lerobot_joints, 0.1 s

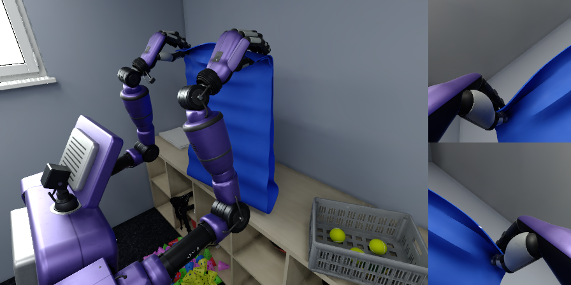R joints 103 -1 -14 100 -8 -73 15, 851 -202 1656, 99 0 -14, 14 0 99, 5, tips 27 61 219, 38 93 220, 7 91 220, -22 88 213, -48 92 191. L joints 103 6 -10 102 0 -73 12, 850 288 1657, 99 0 -15, -15 -1 -99, 4, tips 26 -62 219, 38 -91 221, 7 -93 221, -22 -88 213, -48 -91 192. Torso joints 229. Camera 105 -878 1757, 55 71 -43, 77 -63 -4
{"right_j1.pos": 103.2, "right_j2.pos": -0.6, "right_j3.pos": -14.3, "right_j4.pos": 100.0, "right_j5.pos": -7.8, "right_j6.pos": -72.8, "right_j7.pos": 14.6, "right_grip.pos": 3, "right_thumb_x.pos": 27.1, "right_thumb_y.pos": 61.1, "right_thumb_z.pos": 219.4, "right_index_x.pos": 37.9, "right_index_y.pos": 92.7, "right_index_z.pos": 220.5, "right_middle_x.pos": 7.2, "right_middle_y.pos": 91.3, "right_middle_z.pos": 219.9, "right_ring_x.pos": -21.9, "right_ring_y.pos": 88.2, "right_ring_z.pos": 213.0, "right_little_x.pos": -48.5, "right_little_y.pos": 92.0, "right_little_z.pos": 191.2, "left_j1.pos": 102.7, "left_j2.pos": 5.9, "left_j3.pos": -10.1, "left_j4.pos": 101.6, "left_j5.pos": 0.3, "left_j6.pos": -72.7, "left_j7.pos": 11.9, "left_grip.pos": 3, "left_thumb_x.pos": 26.1, "left_thumb_y.pos": -61.8, "left_thumb_z.pos": 219.3, "left_index_x.pos": 37.7, "left_index_y.pos": -91.4, "left_index_z.pos": 220.6, "left_middle_x.pos": 6.9, "left_middle_y.pos": -93.5, "left_middle_z.pos": 221.0, "left_ring_x.pos": -21.6, "left_ring_y.pos": -88.1, "left_ring_z.pos": 213.0, "left_little_x.pos": -48.4, "left_little_y.pos": -91.5, "left_little_z.pos": 191.5, "t1.pos": 229.5}

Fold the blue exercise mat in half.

{"right_j1.pos": 102.5, "right_j2.pos": 0.5, "right_j3.pos": -15.4, "right_j4.pos": 100.5, "right_j5.pos": -7.5, "right_j6.pos": -72.5, "right_j7.pos": 15.9, "right_grip.pos": 0, "right_thumb_x.pos": 29.3, "right_thumb_y.pos": 97.0, "right_thumb_z.pos": 206.7, "right_index_x.pos": 35.7, "right_index_y.pos": 74.8, "right_index_z.pos": 213.6, "right_middle_x.pos": 7.8, "right_middle_y.pos": 82.4, "right_middle_z.pos": 215.9, "right_ring_x.pos": -21.9, "right_ring_y.pos": 88.2, "right_ring_z.pos": 213.0, "right_little_x.pos": -48.5, "right_little_y.pos": 92.0, "right_little_z.pos": 191.2, "left_j1.pos": 102.0, "left_j2.pos": 7.0, "left_j3.pos": -11.1, "left_j4.pos": 102.1, "left_j5.pos": 0.5, "left_j6.pos": -72.2, "left_j7.pos": 13.2, "left_grip.pos": 0, "left_thumb_x.pos": 29.1, "left_thumb_y.pos": -97.3, "left_thumb_z.pos": 206.9, "left_index_x.pos": 35.5, "left_index_y.pos": -73.2, "left_index_z.pos": 213.6, "left_middle_x.pos": 7.7, "left_middle_y.pos": -82.3, "left_middle_z.pos": 215.5, "left_ring_x.pos": -21.6, "left_ring_y.pos": -88.1, "left_ring_z.pos": 213.0, "left_little_x.pos": -48.4, "left_little_y.pos": -91.5, "left_little_z.pos": 191.5, "t1.pos": 230.6}
